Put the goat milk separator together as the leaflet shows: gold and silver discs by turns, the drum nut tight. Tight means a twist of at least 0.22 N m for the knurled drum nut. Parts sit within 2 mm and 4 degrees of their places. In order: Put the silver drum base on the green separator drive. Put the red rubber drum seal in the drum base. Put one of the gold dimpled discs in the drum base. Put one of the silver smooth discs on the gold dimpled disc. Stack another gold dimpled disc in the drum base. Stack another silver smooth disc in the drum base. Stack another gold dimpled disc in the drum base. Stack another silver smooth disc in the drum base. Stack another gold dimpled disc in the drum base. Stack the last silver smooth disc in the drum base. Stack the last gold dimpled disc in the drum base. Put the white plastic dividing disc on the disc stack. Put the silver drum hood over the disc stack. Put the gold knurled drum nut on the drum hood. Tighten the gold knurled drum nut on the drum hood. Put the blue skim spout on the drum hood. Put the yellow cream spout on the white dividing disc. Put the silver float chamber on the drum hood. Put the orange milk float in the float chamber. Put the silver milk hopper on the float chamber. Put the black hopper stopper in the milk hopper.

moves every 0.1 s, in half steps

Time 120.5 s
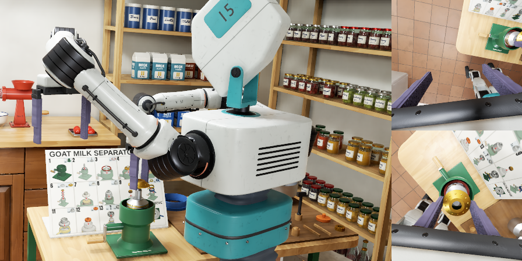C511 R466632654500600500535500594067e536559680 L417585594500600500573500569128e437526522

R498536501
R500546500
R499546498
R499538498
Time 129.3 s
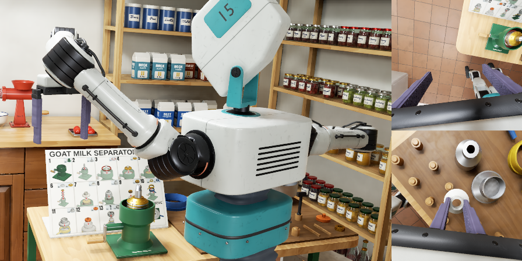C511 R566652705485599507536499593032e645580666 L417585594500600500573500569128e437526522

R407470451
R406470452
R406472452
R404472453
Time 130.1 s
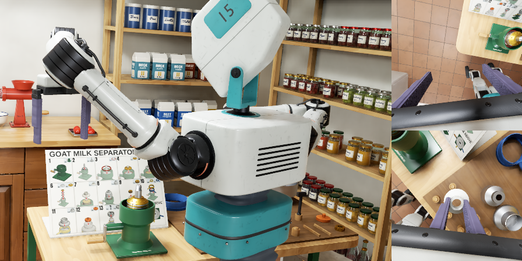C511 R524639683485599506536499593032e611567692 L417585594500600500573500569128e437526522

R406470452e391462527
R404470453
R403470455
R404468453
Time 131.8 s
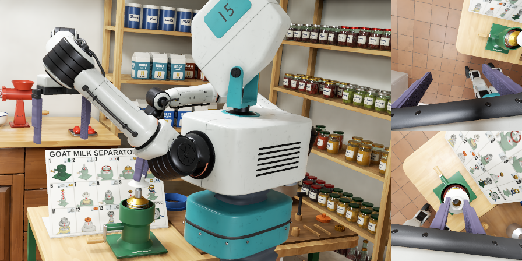C511 R466626655484599506535500593032e544553684 L417585594500600500573500569128e437526522

R499508498
R498518497
R499532498
R498542501
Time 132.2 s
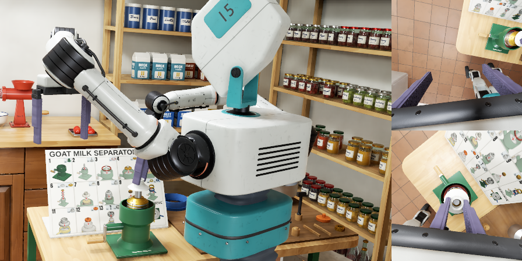C511 R466630654485599506535500593032e543555684 L417585594500600500573500569128e437526522

R498544501
R500540500
R502532499
R500520500
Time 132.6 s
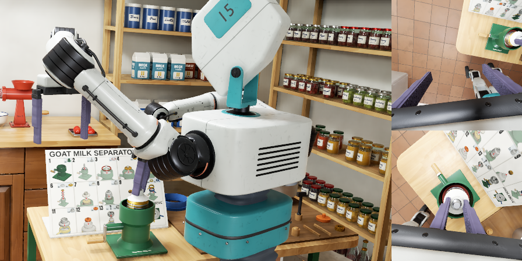C511 R466638654484599506536500593032e542559685 L417585594500600500573500569128e437526522

hold
hold
hold
R500504500500500500514
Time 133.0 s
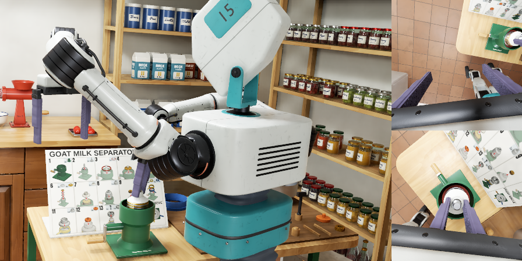C511 R466639654484599506535500594032e542560685 L418585594500600500573500569128e437526522

hold
hold
hold
R500500500
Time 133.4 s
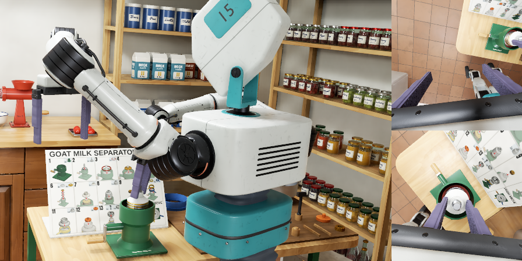C511 R466640654484599506535500593046e542560685 L417585594500600500573500569128e437526522

hold
R500496500
R500486500
R500474500
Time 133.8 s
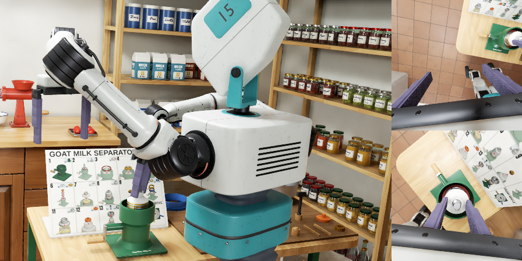C511 R466638654484599506535500594046e542560685 L417585594500600500573500569128e437526522

R502454499
R501442502
R509456508499500498500
R518478516499500498520
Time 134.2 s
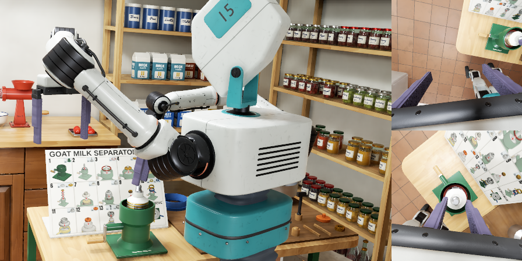C511 R467628655484599506536500593046e545555685 L417585594500600500573500569128e437526522

R536500533499500496500
R553512550499500496500
R565522563499500496500e569510532
R570528572499500496500e575512530
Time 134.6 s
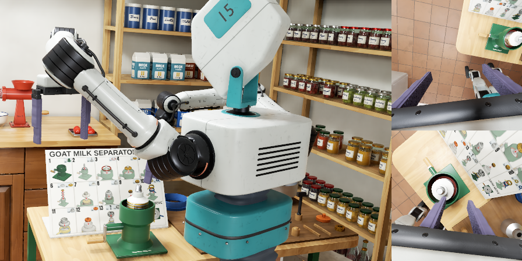C511 R478630665487599505535500594065e556556690 L417585594500600500573500569128e437526522

R570532575498500494500e575518527
R570532572498500494500e574522523
R571534571498500494500e572520517
R573534570498500494500
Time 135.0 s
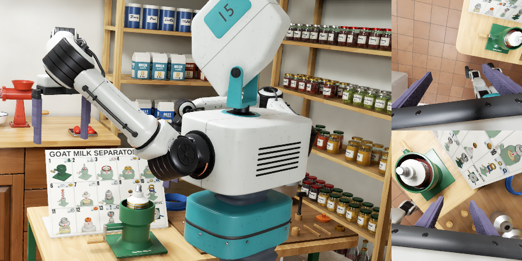C511 R493637681490599503535500594066e572561696 L417585594500600500573500569128e437526522

R573534567498500494500
R573534567499500496500
R573532570501500494500
R573530570499500493500
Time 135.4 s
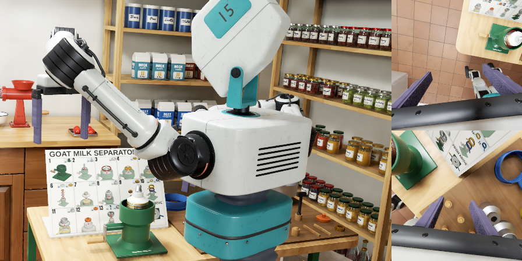C511 R509644697494600502535500594066e588566697 L418585594500600500573500569128e437526522

R571532574498502494500
R571536577499502496500
R571534574499500496500e541512493
R569530568498500494500e535508493
